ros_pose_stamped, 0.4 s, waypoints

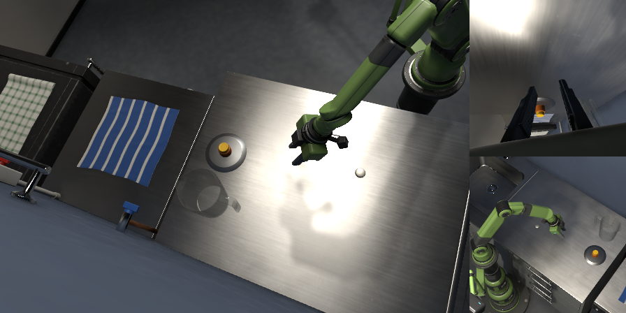R 490 57 72, 40 -12 -91, 30 96 0, 40. Camera 623 371 977, 2 -40 -92, -90 40 -19
pose: {position: {x: 0.4899, y: 0.0570, z: 0.0716}, orientation: {x: 0.146, y: 0.966, z: -0.032, w: 0.210}}
gripper: {position: 0.0405}

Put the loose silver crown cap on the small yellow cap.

pose: {position: {x: 0.3549, y: 0.1585, z: 0.0538}, orientation: {x: 0.147, y: 0.967, z: -0.032, w: 0.206}}
